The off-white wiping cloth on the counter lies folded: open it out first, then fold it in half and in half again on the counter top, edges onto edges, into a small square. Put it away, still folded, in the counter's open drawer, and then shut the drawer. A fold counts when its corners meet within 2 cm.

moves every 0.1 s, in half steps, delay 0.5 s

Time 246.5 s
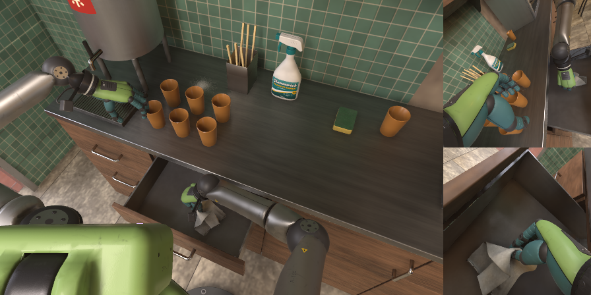C556 R466752355515599493411517543000t513539626i522550626m504551626r487547622l473549609e544675299 L427664395510599501401510487058t515490624i521417625m504417625r487416621l473414609e338628336

R503456492511500521500
R499458494511500521500
R493462496509500520500
R485470498509500520500
R471482501509500520500e499514490
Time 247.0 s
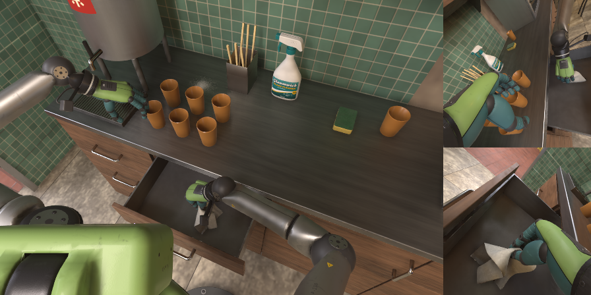C556 R468741353497600502410497544000t513538626i522550626m504551626r487547622l473549609e556676291 L427664395510599501401510487058t515490624i521417625m504417625r487416621l473414609e338628336

R465490504507500519500
R458496507508500517500
R456498506508500517500
R459500505508500514500
R471500505505500510500
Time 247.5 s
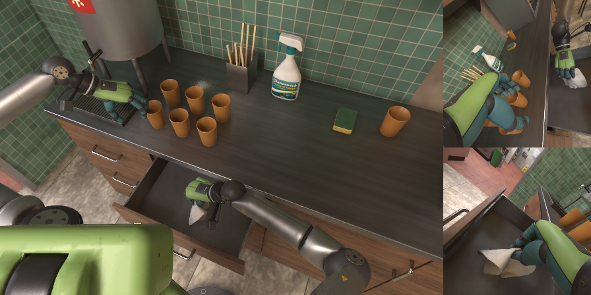C556 R464731353478597511413476543000t512538625i521551626m503551626r487547622l473549609e560679285 L427664395510599501401510487058t515490624i521417625m504417625r487416621l473414609e338628336

R483500504503500507500
R494500501
hold
hold
hold
